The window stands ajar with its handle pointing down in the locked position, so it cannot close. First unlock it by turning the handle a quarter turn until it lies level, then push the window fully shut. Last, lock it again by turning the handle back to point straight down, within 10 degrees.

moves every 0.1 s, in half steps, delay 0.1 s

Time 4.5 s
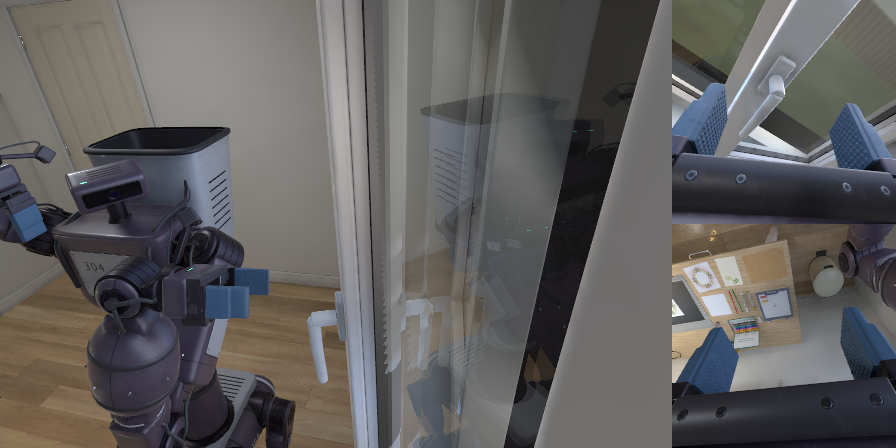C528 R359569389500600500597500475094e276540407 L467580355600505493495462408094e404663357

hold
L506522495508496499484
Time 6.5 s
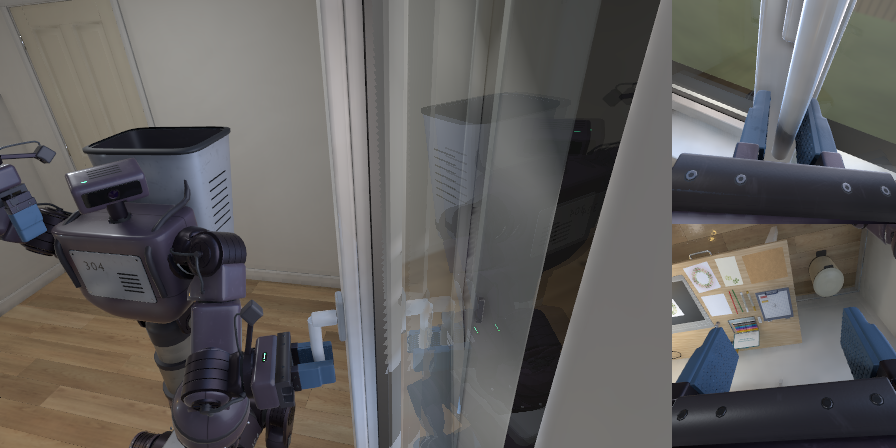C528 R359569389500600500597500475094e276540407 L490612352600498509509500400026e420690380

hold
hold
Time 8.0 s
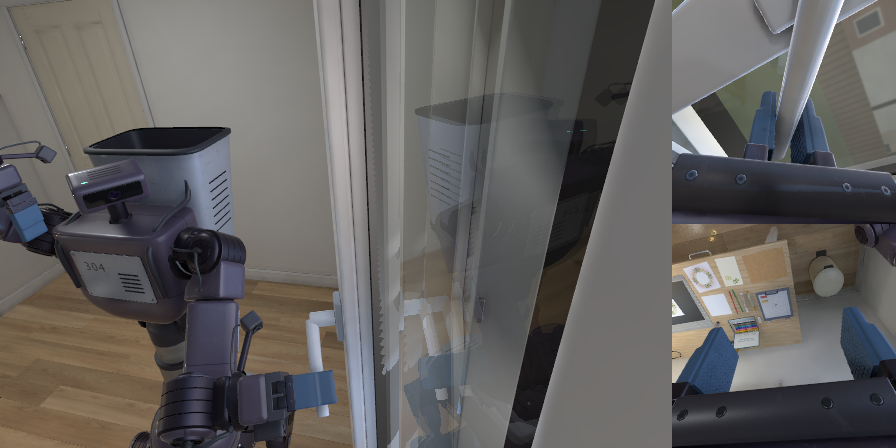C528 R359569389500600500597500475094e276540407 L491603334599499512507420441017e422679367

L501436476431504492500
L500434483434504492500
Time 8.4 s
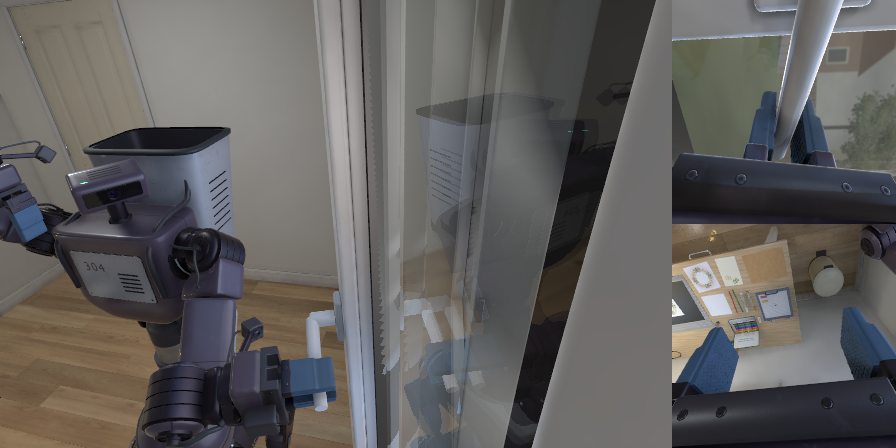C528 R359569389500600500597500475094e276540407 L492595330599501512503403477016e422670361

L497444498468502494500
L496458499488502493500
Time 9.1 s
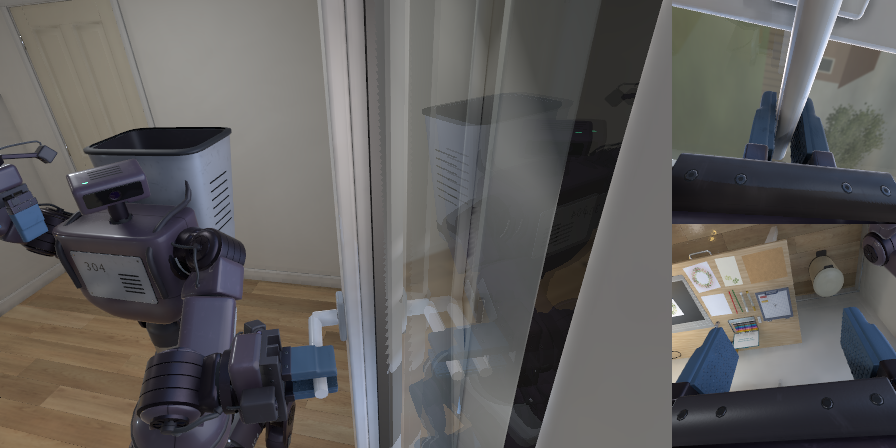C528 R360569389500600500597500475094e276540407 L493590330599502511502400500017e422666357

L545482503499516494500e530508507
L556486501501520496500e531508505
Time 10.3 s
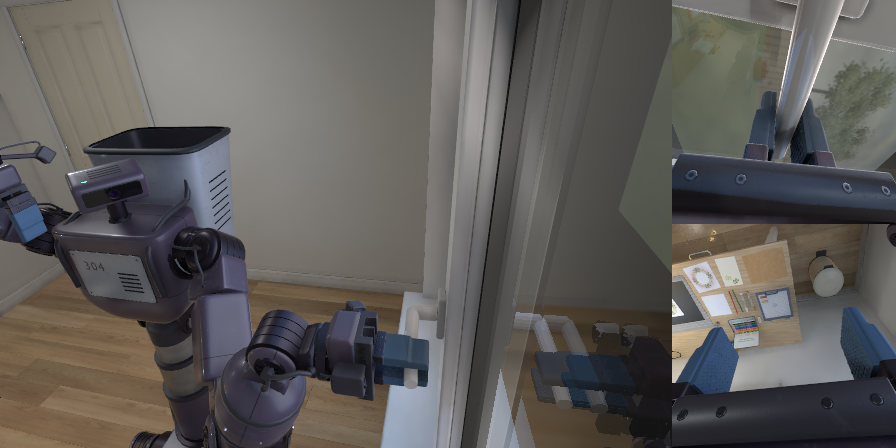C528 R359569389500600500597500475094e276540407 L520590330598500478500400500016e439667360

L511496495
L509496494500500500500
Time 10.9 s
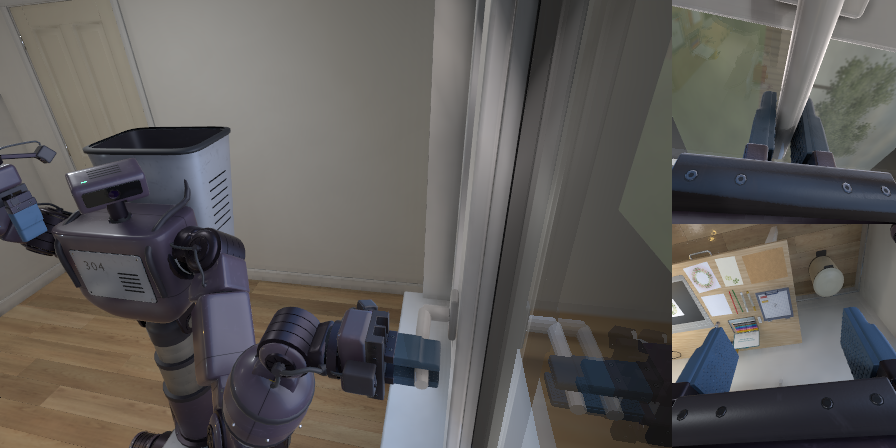C528 R359569389500600500597500475094e276540407 L523590329597500475500400500016e441666360

hold
hold
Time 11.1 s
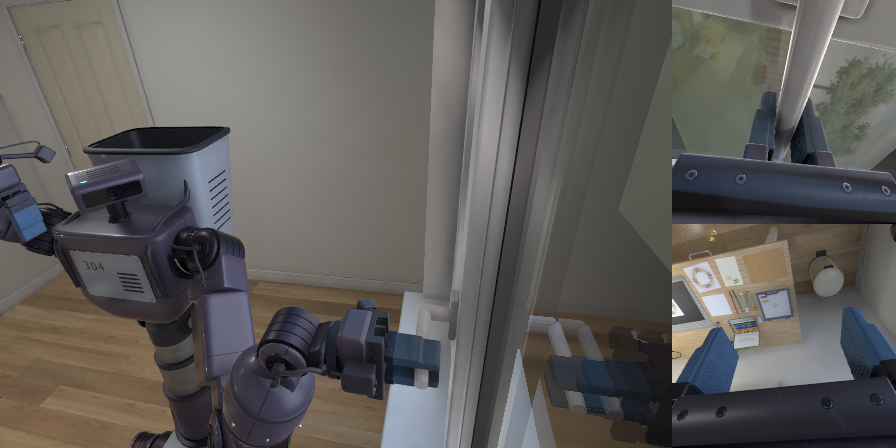C528 R359569389500600500597500475094e276540407 L523590329597500475500400500016e441666360

L505514496514498495500e514518515
L503532500530498490500e521536533
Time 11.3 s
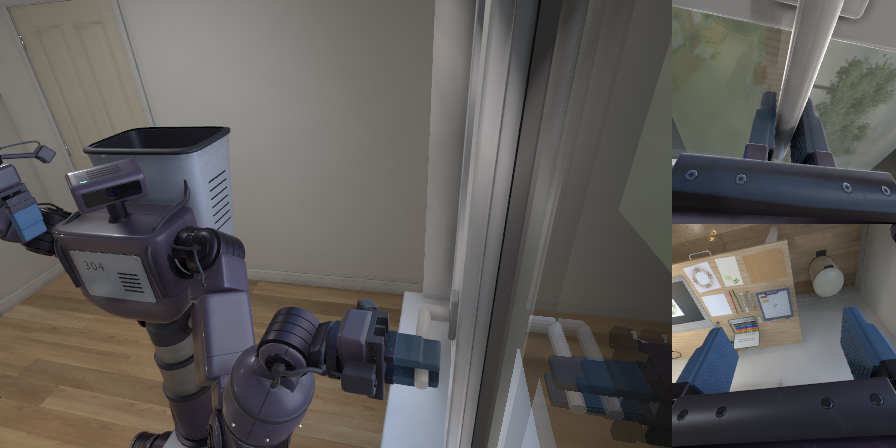C528 R359569389500600500597500475094e276540407 L523590329597500475500400500016e441666360

L504554505554498487500e529552548
L505566511568498485500e535560560
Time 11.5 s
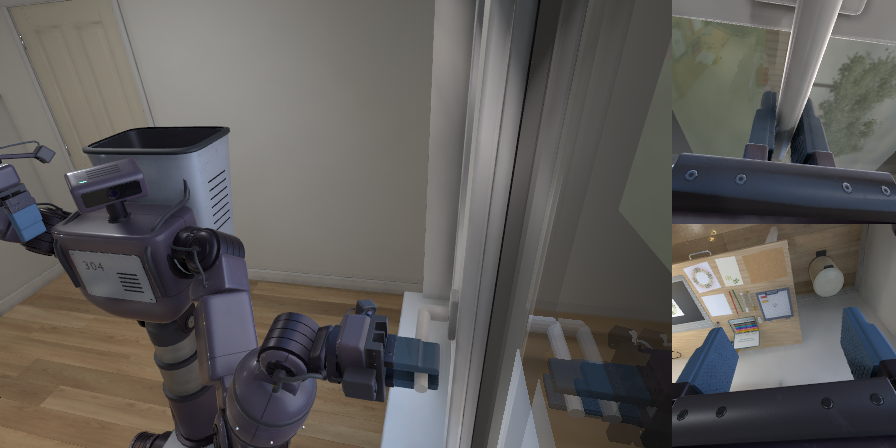C528 R358569389500600500597500475094e276540407 L523592329597498476496401490017e443668363

L511568518572500483500e542562568
L516564526569500484500e546558573
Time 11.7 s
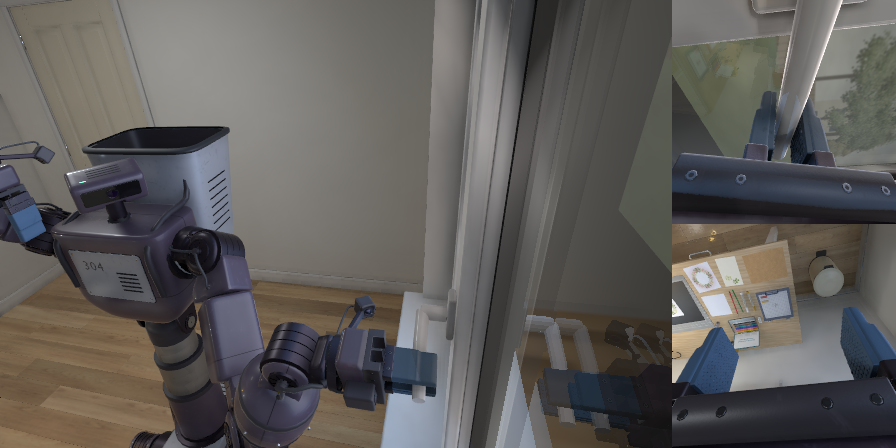C528 R358569389500600500597500475094e276540407 L523597330597498476490406468017e446673368

L517562535571498485500e546552576
L519578549578494488500e551556587
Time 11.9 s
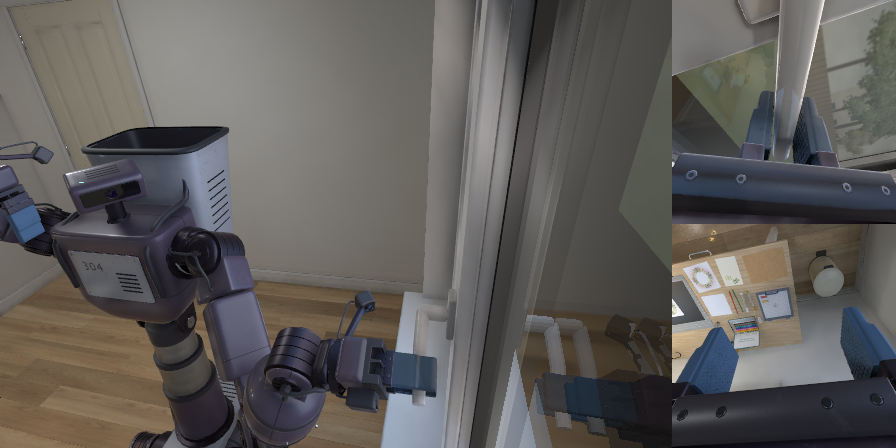C528 R358569388501600500597500475094e276540407 L523598331596494474482414452023e451677373

L509502501492500504500e495498494
L504492491e472486470
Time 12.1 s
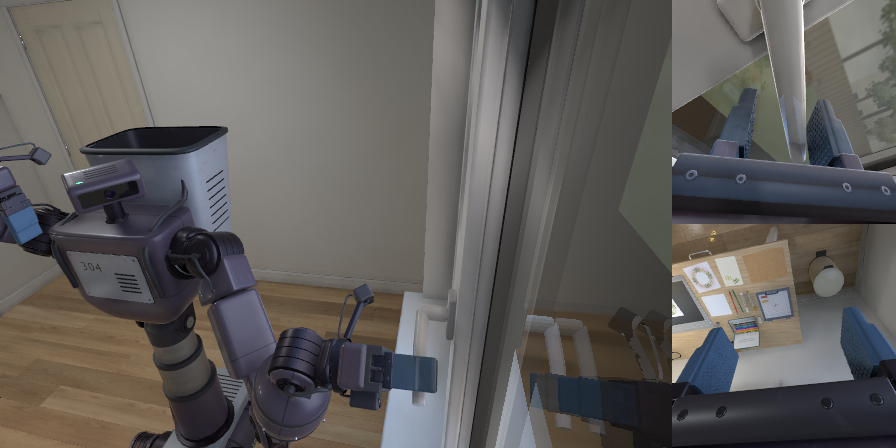C528 R357569388501600500597499475094e276540407 L524600333597494475479425437053e456679378

hold
R501500498 L503508502
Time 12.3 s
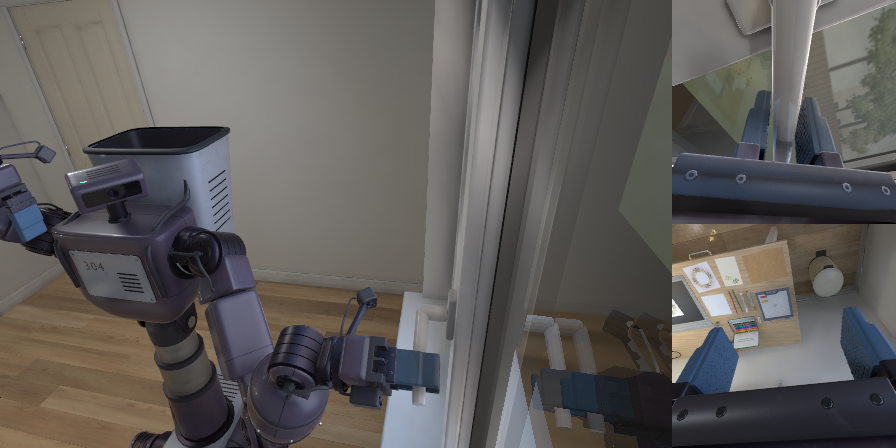C528 R359569389500600500597500475094e276540407 L524598332596494474482413453022e452677373

hold
L502506501503500502500
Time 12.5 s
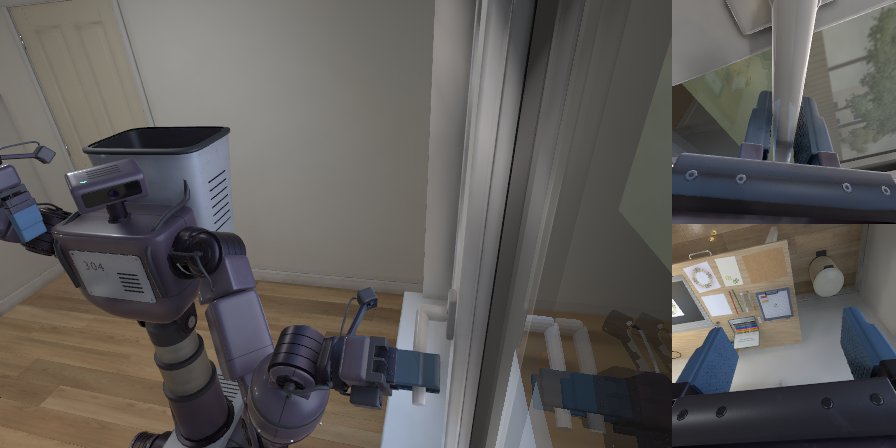C528 R358569389500600500597500475094e276540407 L524598331596494474482413454021e453677374

L503508500495498511500
L504506498487496515500
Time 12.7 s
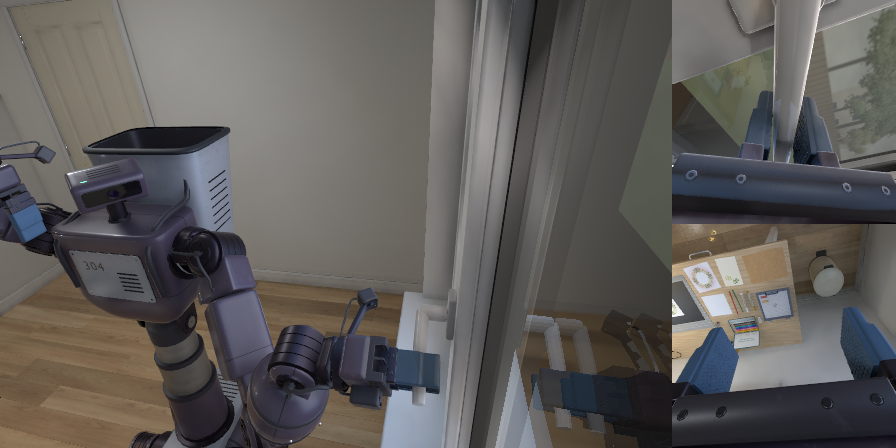C528 R359569389500600500597500475094e276540407 L524598331597495474483412455021e452677373

L506494492481496513500
L508482489481498509500
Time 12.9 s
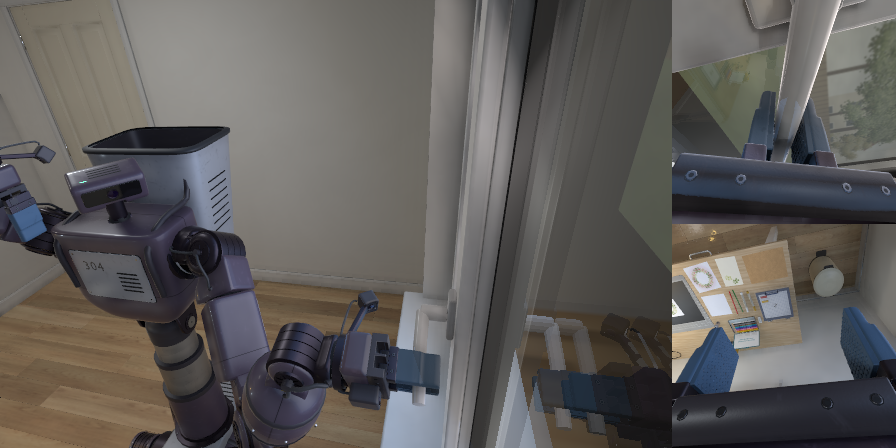C528 R358569389500600500597500475094e276540407 L524598331597499476490408463017e449675371

L511476485481498506500
L509474487480500503500
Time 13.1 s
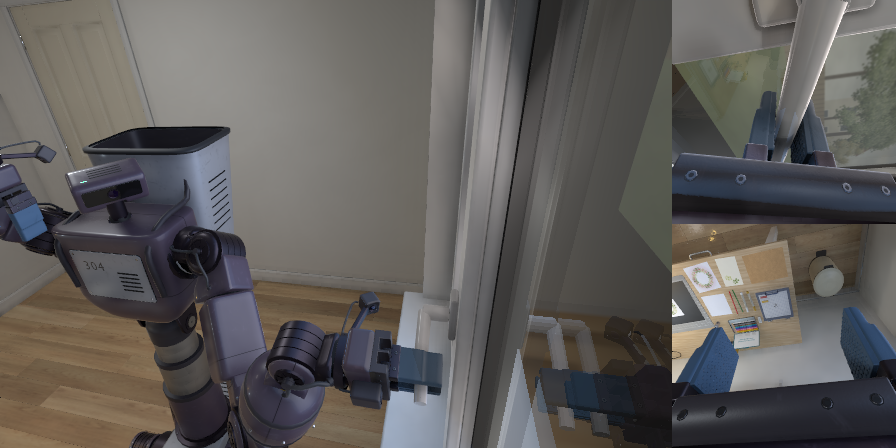C528 R359569389500600500597500475094e276540407 L525597331597501476493406468017e448674368

L511480488484500501500
L514484488490500500500
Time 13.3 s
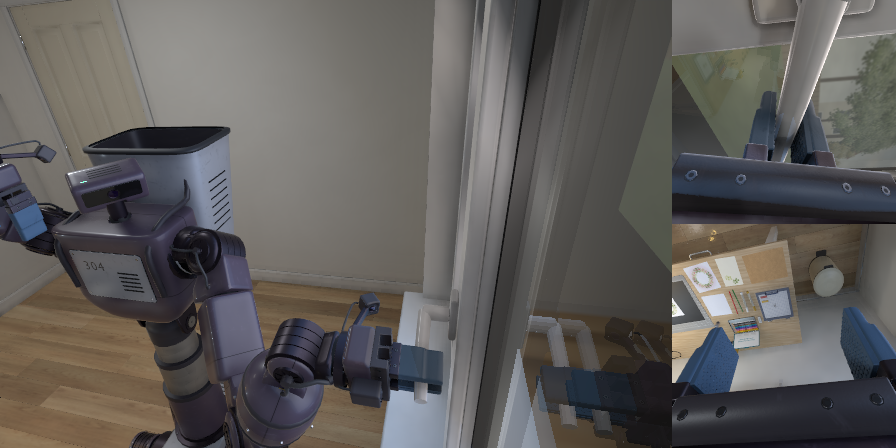C528 R359569389500600500597500475094e276540407 L525596331597501477494404473017e446672367

hold
hold
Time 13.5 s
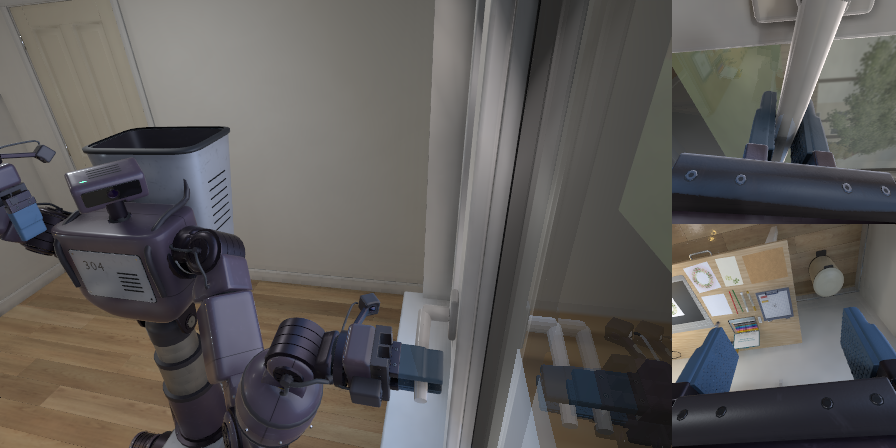C528 R358568389500600500597500475094e276540407 L525596331597501477495403474016e446672366

hold
L515506496509500494500
L518522503524500491500e528524530
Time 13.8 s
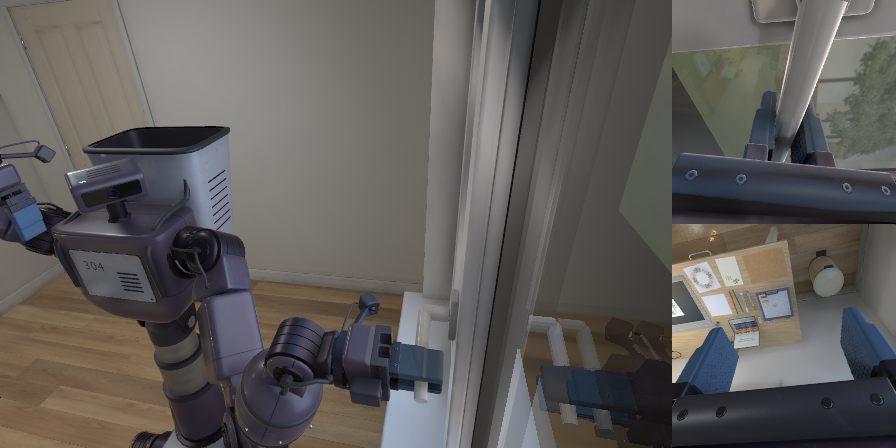C528 R358568389500600500597500475094e276540407 L525596331597501476495404474016e446672366

L519536509537500490500e535532543
L519546514546500491500
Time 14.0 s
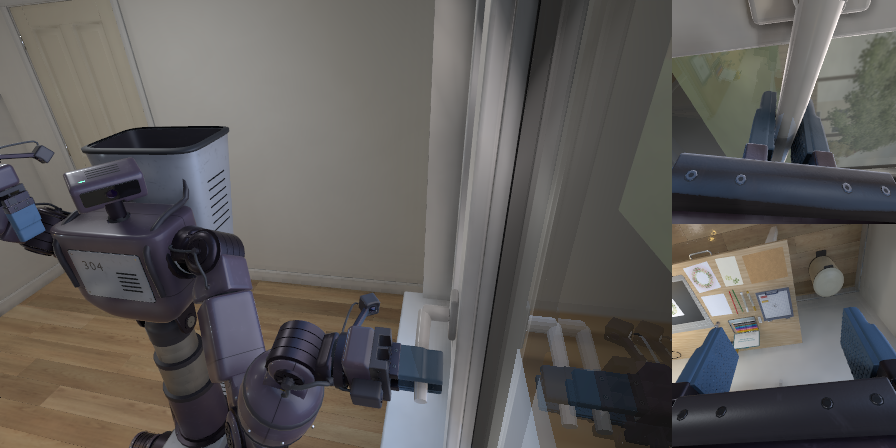C528 R358569389500600500597500475094e276540407 L525597331597498476491405469017e447673368

L520544520547500490500
L522544524550500489500
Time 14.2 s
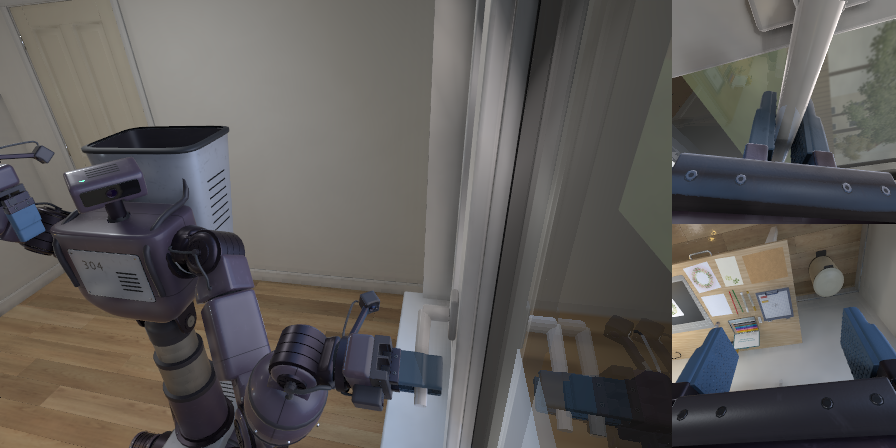C528 R358569389500600500597500475094e276539407 L525599332597498476488409459017e450676372

L523544529555498489500
L524544538561498488500e551534569
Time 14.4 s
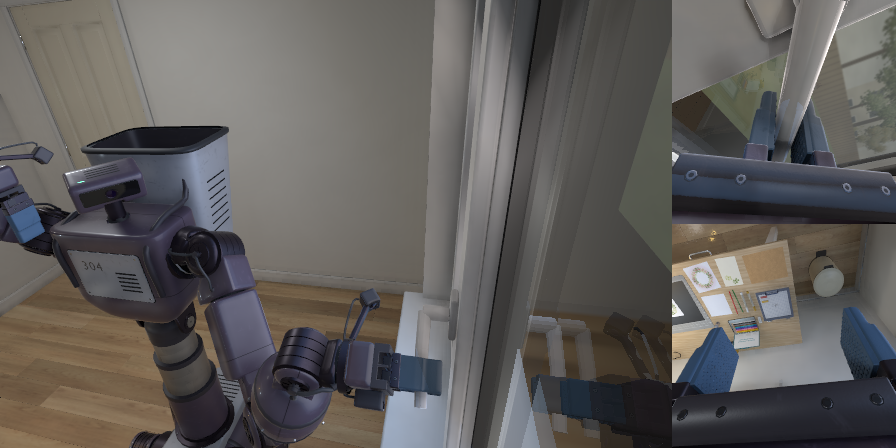C528 R358569389500600500597500475094e276540407 L525602334597498475484420443017e453679376

L527540544565498486500e559532578
L528536550566498484500e563528580
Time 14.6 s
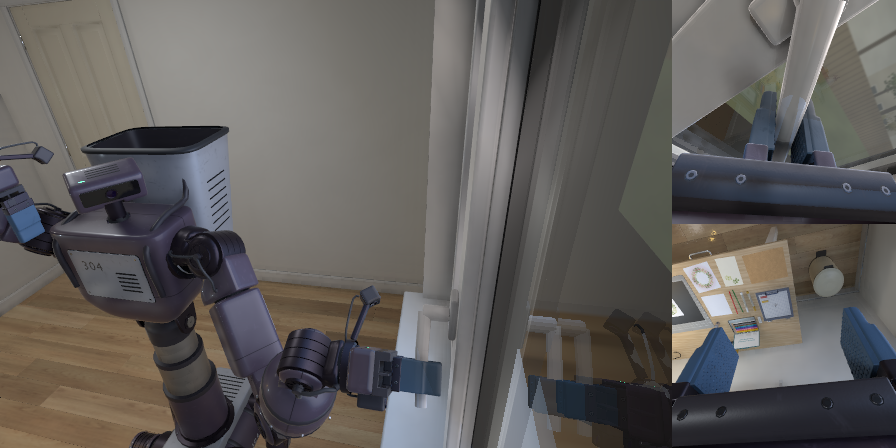C528 R358569389500600500597500475094e276540407 L526606336597498475480434428017e457682382

L530528554566498484500e563520583
L532522558566496484500e565512584
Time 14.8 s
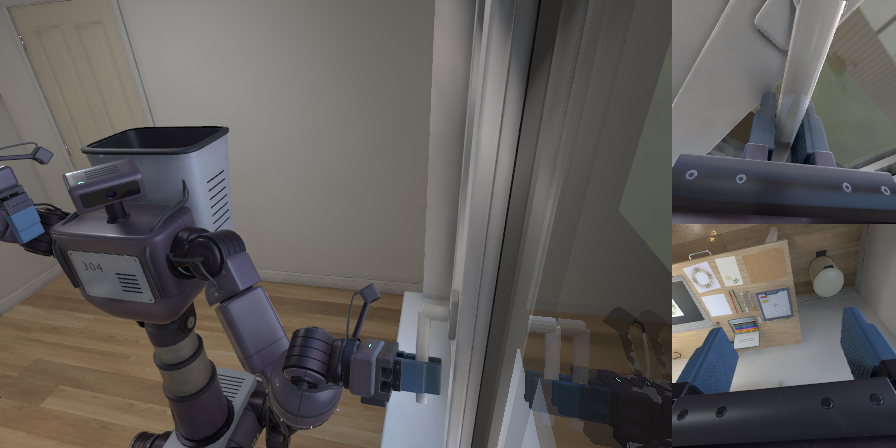C528 R358569388500600500597500475094e276540407 L527608340597498474477452415017e463684389

L530516557561496485500e563506580
L529510556555496486500e558500572
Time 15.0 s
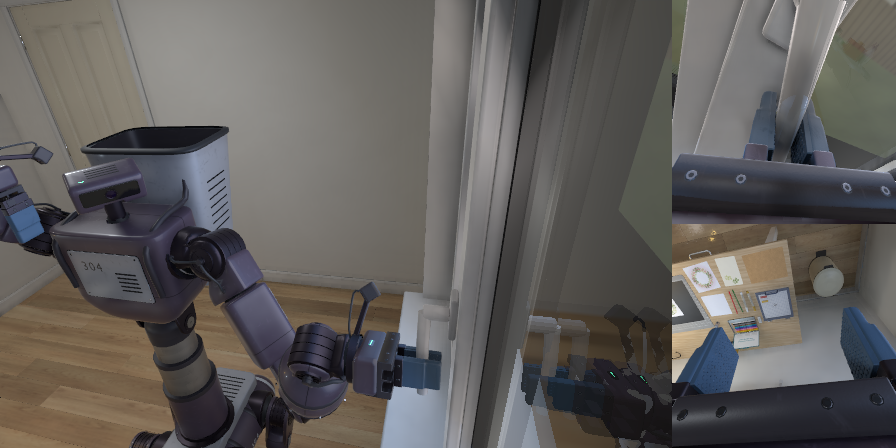C528 R358569388500600500597500475094e276539407 L528610344596499474474472407017e468685396

L526504549544496487500e547498561
R505498506 L525502540533496492500e536496549
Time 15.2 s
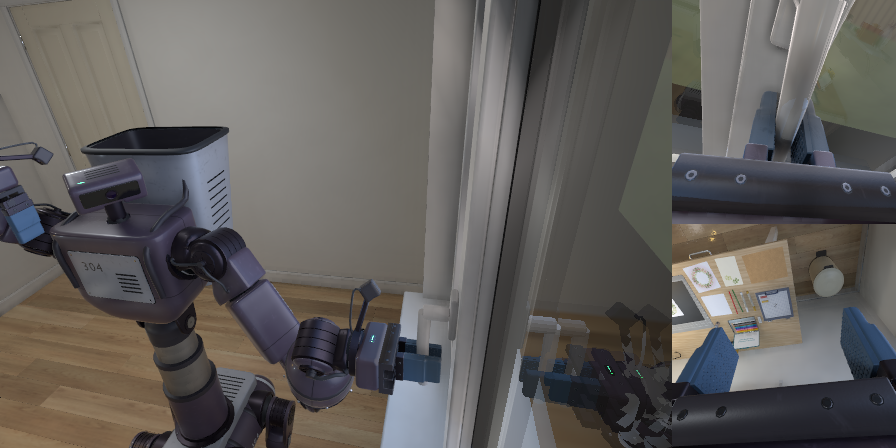C528 R358569388500600500597500475094e276540407 L529611347596499474474490404017e474686403

L522500534522496494500
L522500528516496495500
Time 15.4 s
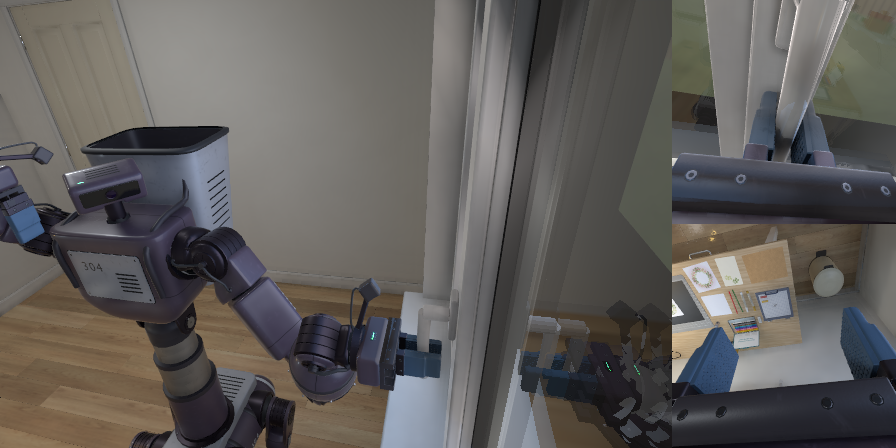C528 R358569388500600500597500475094e276540407 L529611349596499474474499404016e477685407

hold
hold
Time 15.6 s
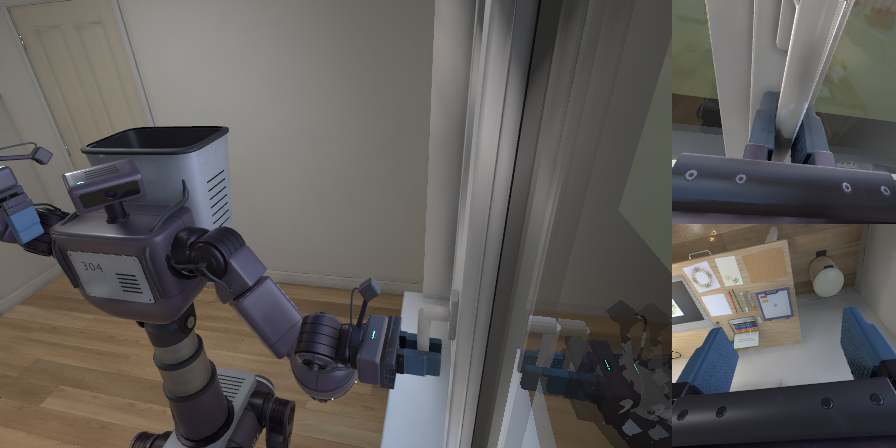C528 R358569388500600501597500475094e276540407 L529611350596499474474501404017e478685408

hold
L514502518507496498533
L508502513
L505502511
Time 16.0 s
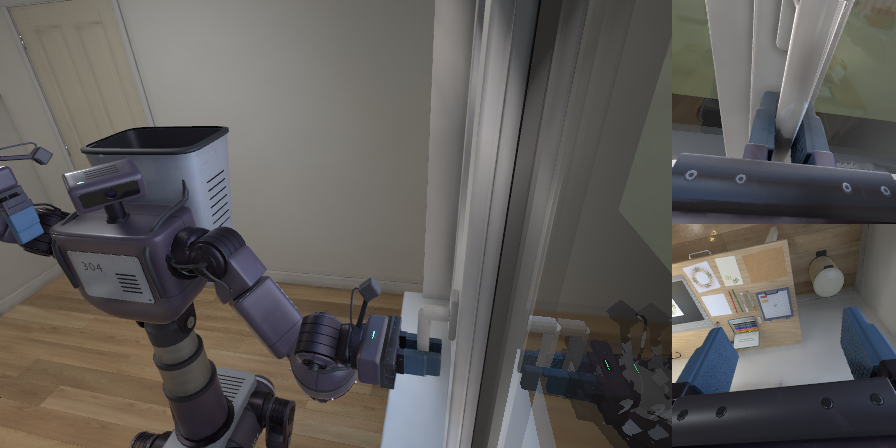C528 R358569388500600500597500475094e276540407 L529611350596499474474501404017e478685408

L503502510507498498540
L496502505504500498537
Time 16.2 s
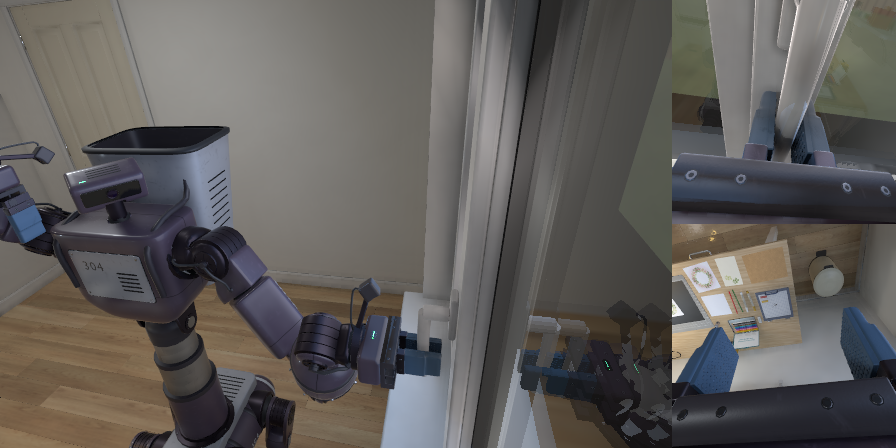C528 R359569389500600500597500475094e276540407 L530611350597500475475501403023e477685408

L488502499503500500532
L480502500
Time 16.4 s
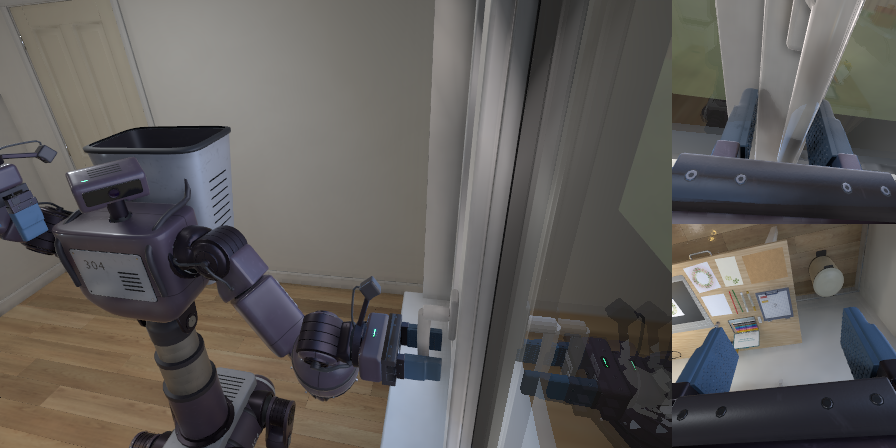C528 R359569389500600500597500475094e276540407 L530611351597499475475502403052e478685408

L470500508501500498513
L453498517
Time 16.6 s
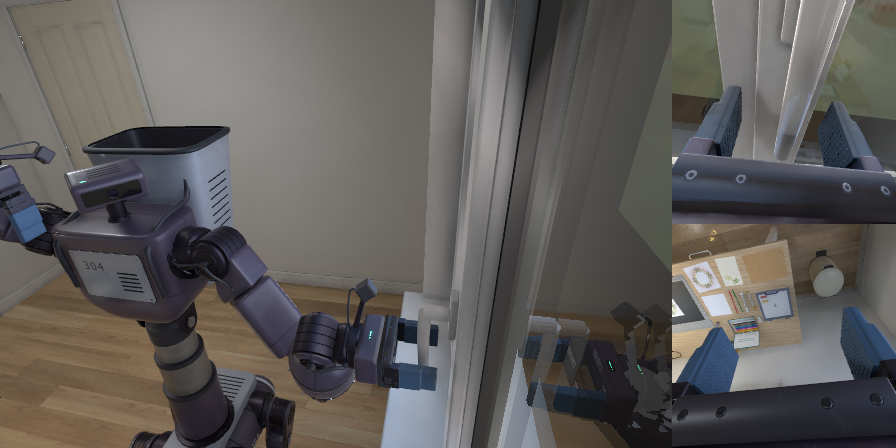C528 R359569389500600500597500475094e276540407 L528612351597500475475503403070e477685408

L433498520500500500514e486512499
L417498521e482512494
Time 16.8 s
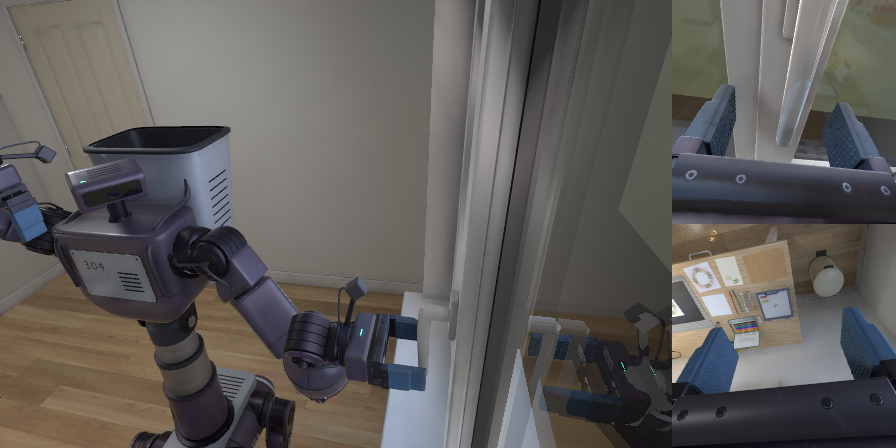C528 R359569389500600500597500475094e276540407 L524611353597499475475503403079e475687408

L415498522e478512489
L426498520e477510488
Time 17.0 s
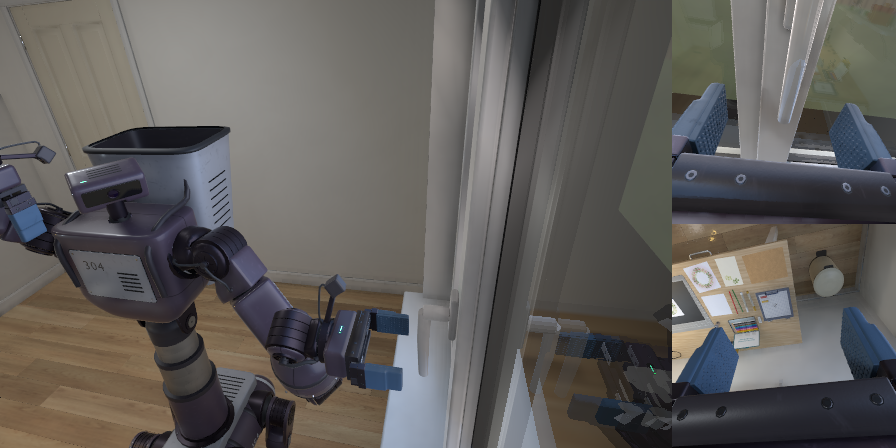C528 R359569389500600500597500475094e276540407 L515611355597499475475503403094e474688408

L442500515e481506489
L468500506
